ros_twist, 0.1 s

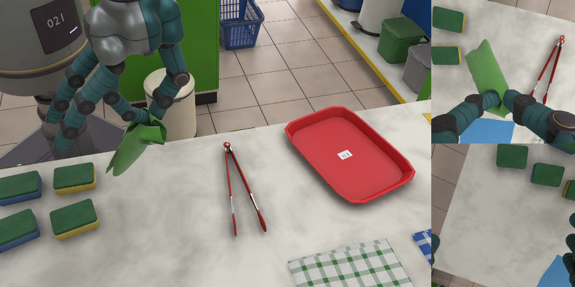R 523 -662 277, 0 0 -100, 34 94 0, 202, tips 0 -119 232, 37 116 235, 0 116 235, -37 116 235. L 694 -240 290, 1 1 -100, 54 84 1, 0, tips 0 13 232, 37 -164 206, 0 -15 235, -37 -164 206. Camera 1102 -658 797, -36 58 -72, 85 53 0

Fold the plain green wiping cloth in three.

right_twist: {linear: {x: 0.004, y: 0.000, z: 0.000}, angular: {x: 0.00, y: 0.00, z: 0.01}}
right_gripper: {position: 0.202}
right_thumb: {thumb_x: 0.000, thumb_y: 0.000, thumb_z: 0.000}
right_index: {index_x: 0.000, index_y: 0.000, index_z: 0.000}
right_middle: {middle_x: 0.000, middle_y: 0.000, middle_z: 0.000}
right_ring: {ring_x: 0.000, ring_y: 0.000, ring_z: 0.000}
left_twist: {linear: {x: -0.091, y: -0.130, z: -0.003}, angular: {x: 0.00, y: 0.00, z: 0.01}}
left_gripper: {position: 0.000}
left_thumb: {thumb_x: 0.000, thumb_y: 0.000, thumb_z: 0.000}
left_index: {index_x: 0.000, index_y: 0.000, index_z: 0.000}
left_middle: {middle_x: 0.000, middle_y: 0.000, middle_z: 0.000}
left_ring: {ring_x: 0.000, ring_y: 0.000, ring_z: 0.000}
